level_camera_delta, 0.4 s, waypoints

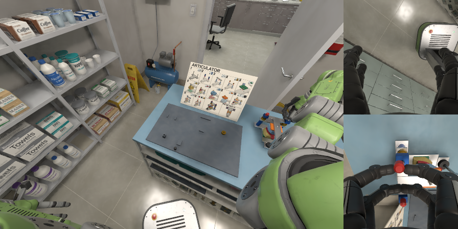R 649 558 441, -7 100 2, -38 0 -92, 10, tips 19 -15 131, 18 11 131, -18 6 129, -18 -6 130. L -486 608 11, 0 100 0, 98 0 17, 126, tips 18 74 147, 18 -74 147, -18 -74 147, -18 74 147. Base. Head -10 50. Camera 695, 0 77 64, 100 0 0

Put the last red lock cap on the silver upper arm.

R498500501500500500490t500506497i501489493m500493496r500507495 L500500500500500500500 B500500500
